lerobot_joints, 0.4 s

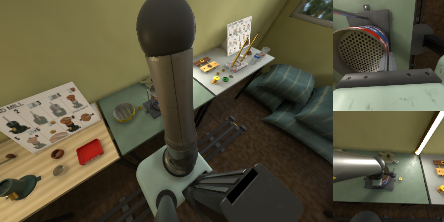R joints -3 15 -32 129 13 39 52, 380 -163 163, 0 0 -100, -100 -1 0, 2. Torso joints 473. Camera -10 110 731, 45 -31 -84, -57 -82 0
{"j1.pos": -3.0, "j2.pos": 15.1, "j3.pos": -31.6, "j4.pos": 128.6, "j5.pos": 12.7, "j6.pos": 39.0, "j7.pos": 51.6, "grip.pos": 2, "t1.pos": 473.3}

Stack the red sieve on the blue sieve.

{"j1.pos": -2.8, "j2.pos": 15.4, "j3.pos": -31.5, "j4.pos": 128.9, "j5.pos": 13.2, "j6.pos": 38.3, "j7.pos": 51.5, "grip.pos": 0, "t1.pos": 473.4}
